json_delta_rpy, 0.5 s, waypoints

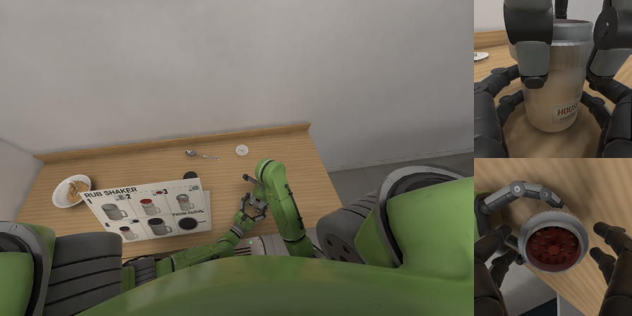R 292 -140 107, 0 0 -100, 80 -60 -1, 99, tips 19 -57 146, 18 57 147, -18 58 147, -18 -58 147. L 288 -137 50, 70 -71 -9, -71 -71 0, 68, tips 19 41 146, 18 -43 146, -18 -43 146, -18 41 146. Base. Head -8 60. Camera 97 -9 817, 49 -7 -87, -14 -99 0

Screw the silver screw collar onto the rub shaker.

{"right": {"position": {"x": 0.4, "y": 0.1, "z": -2.7}, "rotation": {"roll": 0.0, "pitch": 0.0, "yaw": 1.2}, "grip": 0.79, "thumb": {"thumb_x": -0.1, "thumb_y": -0.2, "thumb_z": 0.0}, "index": {"index_x": 0.0, "index_y": 0.0, "index_z": -0.2}, "middle": {"middle_x": 0.0, "middle_y": -0.1, "middle_z": 0.0}}, "left": {"position": {"x": -0.1, "y": 0.0, "z": 0.5}, "grip": 0.42, "thumb": {"thumb_x": -0.1, "thumb_y": -34.6, "thumb_z": -9.5}, "index": {"index_x": 1.0, "index_y": 50.0, "index_z": -17.0}, "middle": {"middle_x": 1.0, "middle_y": 49.0, "middle_z": -17.8}, "ring": {"ring_x": 1.0, "ring_y": -49.0, "ring_z": -17.0}}, "base": {"forward": -0.1, "left": -0.2, "turn_left": 0.0}}
